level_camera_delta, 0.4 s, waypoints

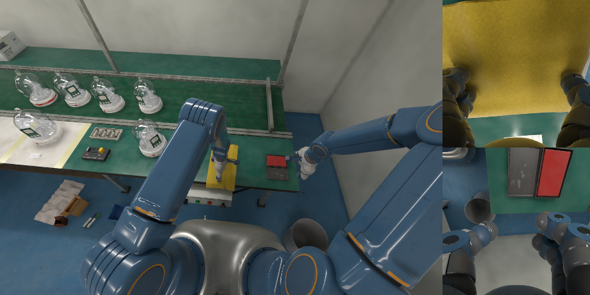R 335 674 356, 2 98 17, 10 -17 98, 40, tips 0 -32 116, 15 30 118, -15 31 118. L -1 826 427, 0 100 0, -16 0 -99, 100, tips 0 62 116, 16 -61 117, -15 -61 117. Camera 848, 0 83 56, 100 0 0

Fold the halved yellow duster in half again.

R500500500500500500501t500500500i500500500m500500500 L500488495500499500488t500492500i500508501m500509500
